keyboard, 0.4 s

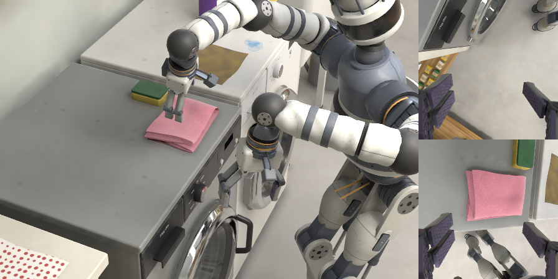R -56 994 1420, -2 91 41, 35 -38 86, 99. L 94 1015 1088, -12 99 1, 97 12 21, 100. Camera 1161, 1 62 78, 100 -1 0

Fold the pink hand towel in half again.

esc
